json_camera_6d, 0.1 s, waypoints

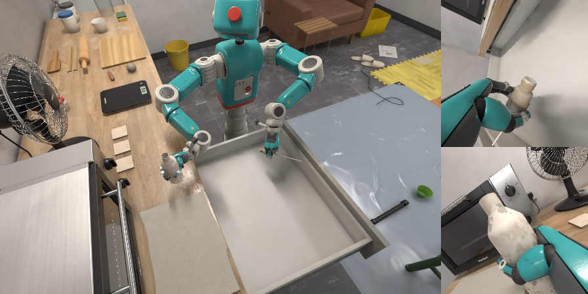R -150 85 689, -5 79 -61, -100 -5 2, 16, tips 13 14 79, 15 44 81, 1 35 80, -8 39 79, -18 48 72. L 191 25 893, 25 68 69, 38 -72 58, 21, tips 10 -15 82, 15 -45 83, 4 -47 82, -6 -27 38, -14 -27 34. Camera 1588, -6 -63 -77
{"right": {"position": [-0.150, 0.085, 0.689], "rotation": [0.019, -0.606, -0.795, -0.999, -0.051, 0.016], "gripper": 0.016, "thumb": [0.013, 0.014, 0.079], "index": [0.015, 0.044, 0.081], "middle": [0.001, 0.035, 0.080], "ring": [-0.008, 0.039, 0.079], "little": [-0.018, 0.048, 0.072]}, "left": {"position": [0.191, 0.025, 0.893], "rotation": [-0.890, -0.120, 0.440, 0.382, -0.722, 0.576], "gripper": 0.021, "thumb": [0.010, -0.015, 0.082], "index": [0.015, -0.045, 0.083], "middle": [0.004, -0.047, 0.082], "ring": [-0.006, -0.027, 0.038], "little": [-0.014, -0.027, 0.034]}}

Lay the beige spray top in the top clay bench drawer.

{"right": {"position": [-0.219, 0.103, 0.703], "rotation": [-0.008, -0.581, -0.814, -0.949, -0.253, 0.189], "gripper": 0.002, "thumb": [0.016, 0.052, 0.059], "index": [0.012, 0.021, 0.072], "middle": [0.003, 0.028, 0.076], "ring": [-0.008, 0.036, 0.078], "little": [-0.018, 0.045, 0.072]}, "left": {"position": [0.195, 0.066, 0.941], "rotation": [-0.879, -0.105, 0.465, 0.389, -0.723, 0.571], "gripper": 0.006, "thumb": [0.011, -0.026, 0.080], "index": [0.015, -0.039, 0.081], "middle": [0.003, -0.041, 0.081], "ring": [-0.006, -0.027, 0.038], "little": [-0.014, -0.026, 0.034]}}
